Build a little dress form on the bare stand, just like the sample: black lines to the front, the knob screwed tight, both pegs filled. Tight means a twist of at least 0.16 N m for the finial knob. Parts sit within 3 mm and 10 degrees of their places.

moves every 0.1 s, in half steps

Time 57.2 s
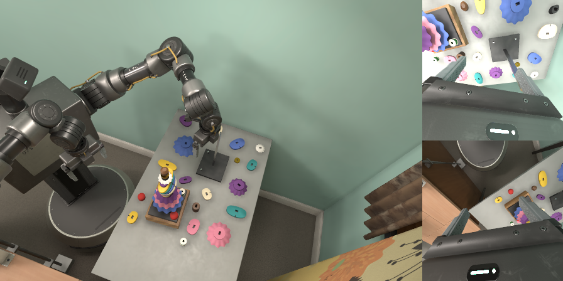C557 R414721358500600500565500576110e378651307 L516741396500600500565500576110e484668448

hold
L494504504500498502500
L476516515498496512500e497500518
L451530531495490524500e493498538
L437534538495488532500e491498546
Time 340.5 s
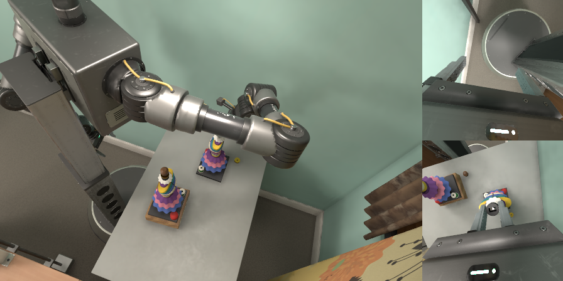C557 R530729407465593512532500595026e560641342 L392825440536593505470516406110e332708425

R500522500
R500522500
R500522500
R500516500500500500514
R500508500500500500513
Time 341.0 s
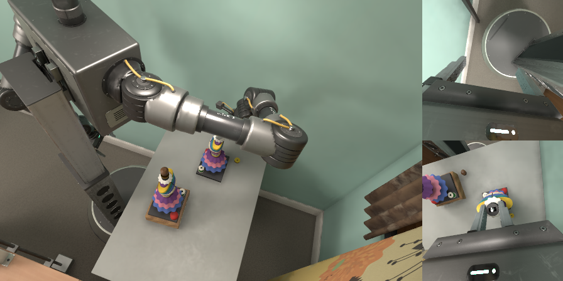C557 R530734407465593512532500595027e560644343 L392825440536593505470516406110e332708425

hold
hold
hold
hold
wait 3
R504488499e502484500
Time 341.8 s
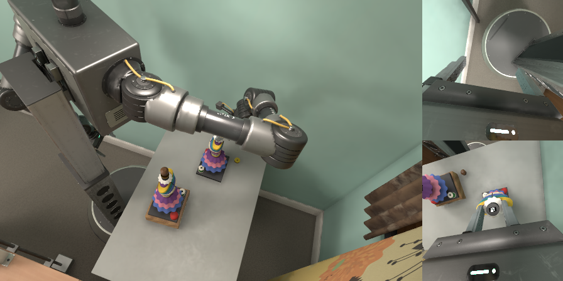C557 R530734407465593512532500595039e560644343 L392825440536593505470516406110e332708425

R511474498e502478498
R529468499
R545480499498504502504
R560530508500514502500
R564582517500526500505
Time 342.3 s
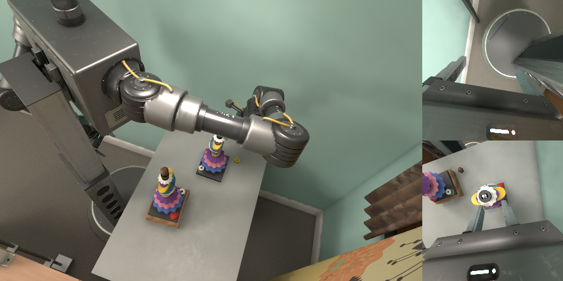C557 R539734408465593514538500592039e560641342 L392825440536593505470516406110e332708425

R563616521500536500500
R559622522500542500509
R555626521500546498500
R551624521500546498500
R549628520500546498500
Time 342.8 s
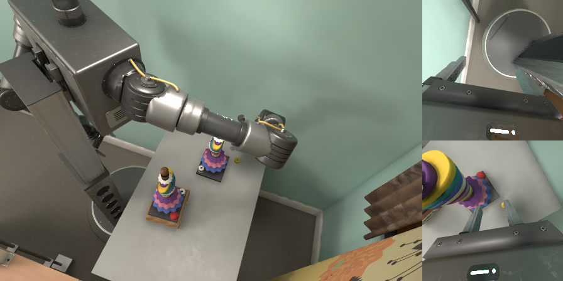C557 R553764413472593525568501573048e559657349 L392825440536593505470516406110e332708425

R545628520500544498500
R538620516500534498500
R531608511500524498500
R519578507
R510552504
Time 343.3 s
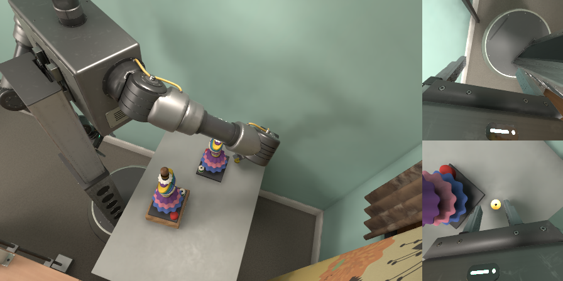C557 R561788416478593530582501557048e554675360 L392825440536593505470516406110e332708425

R504524503500502498500
R500510502
hold
hold
R500500500
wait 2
R500510500
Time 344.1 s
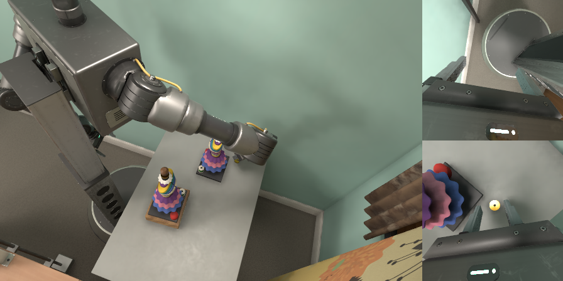C557 R561791416479593531582500557048e553678362 L392825440536593505470516406110e332708425

R500524500502500498500
R500544502
R500556502
R500550502
R500536502
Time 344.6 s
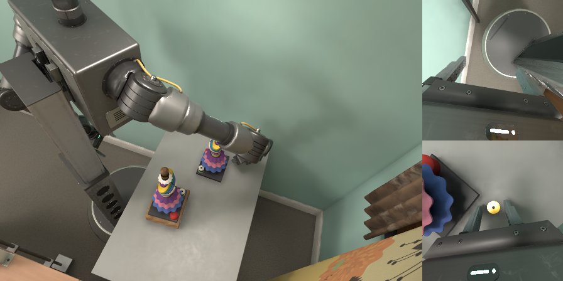C557 R561801416479593531582500557048e549685367 L392825440536593505470516406110e332708425

R500520500
hold
R500502498
hold
R500500500500500500478
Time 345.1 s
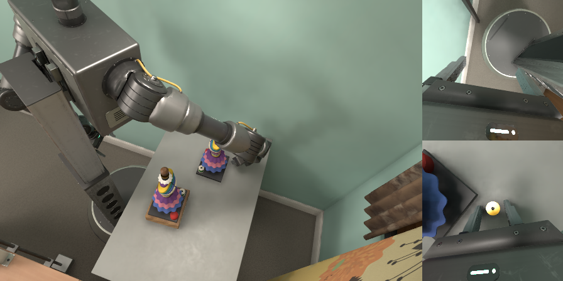C557 R562804416479593531582499557048e547688369 L392825440536593505470516406110e332708425

hold
hold
hold
R500500500500500500495
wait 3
R500486500
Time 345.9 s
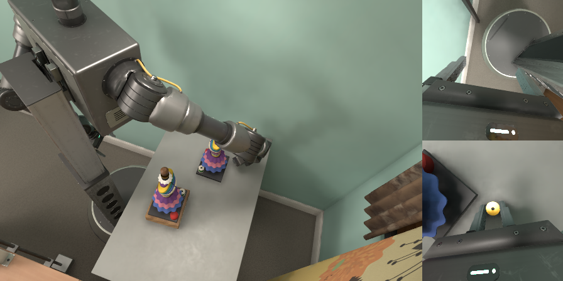C557 R561803416479593531582499557029e547688369 L392825440536593505470516406110e332708425

R500466500
R500432500
R496404499500498500500
R494378499500490500500
R490366496500482502500
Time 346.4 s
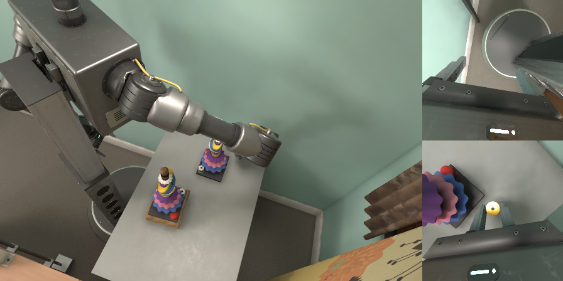C557 R561786416479593531581499558029e554674359 L392825440536593505470516406110e332708425

R485358495500474502500
R479360494500470502500
R473360493500468502500e519410469
R467364491500468502500e513414470
R460366487498468502500
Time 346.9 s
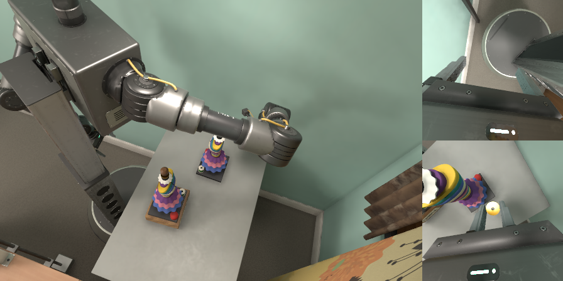C557 R555748414472593525563498578029e560651348 L392825440536593505470516406110e332708425

R450370486498468502500
R438376482500468502500
R424386479500470502500
R413422475498480502500
R409458477498488502500
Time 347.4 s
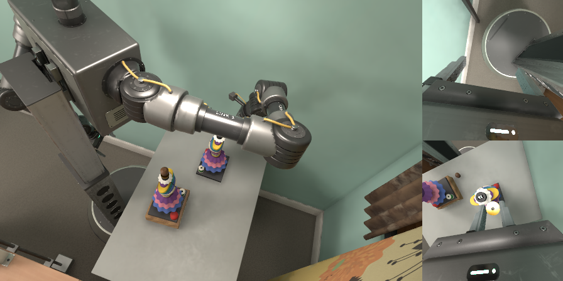C557 R537723409468593517545499589029e559638340 L392825440536593505470516406110e332708425

R426494480
R455512489
R483514495
R494506499
hold
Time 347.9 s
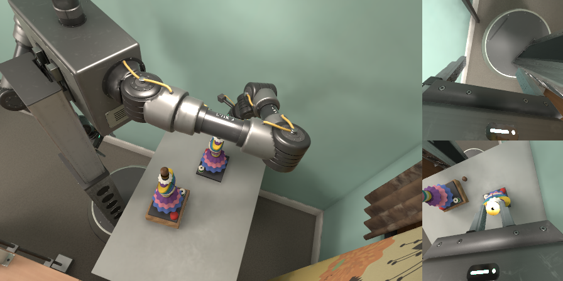C557 R529724407466593516543500590029e559639338 L392825440536593505470516406110e332708425

hold
hold
hold
hold
R502506500
R504514501
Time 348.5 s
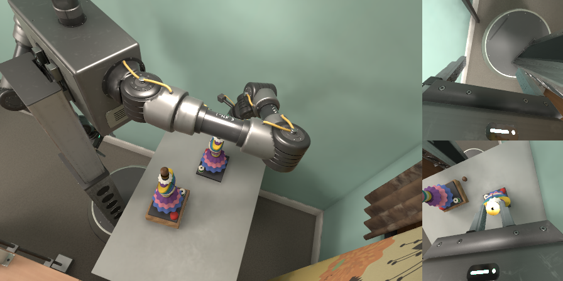C557 R529724407467593516543500590029e559640338 L392825440536593505470516406110e332708425

R504520501
R502522500
R500520500
R498518500500500500515
R498510500500500500513
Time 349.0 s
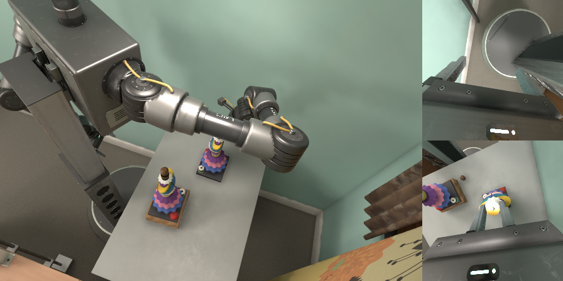C557 R530729407466593516543500590029e559642339 L392825440536593505470516406110e332708425

hold
hold
hold
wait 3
R504486499e500488498
R509468495e499476492
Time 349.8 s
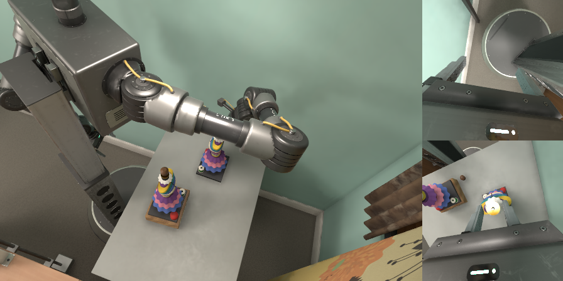C557 R530729407466593516543500590042e559642339 L392825440536593505470516406110e332708425

R508442487
R498432477
R461472467
R421532461500500500504
R400576465
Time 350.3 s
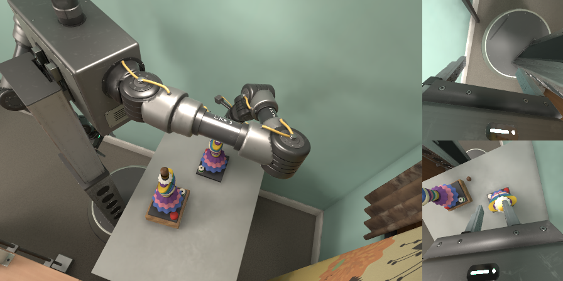C557 R524722401467593516543499590042e557638333 L392825440536593505470516406110e332708425

R401590472498504500500
R409598477497520495500
R413600477492540489500e499580530
R414604478488558484500e495594552
R416604478485568481500
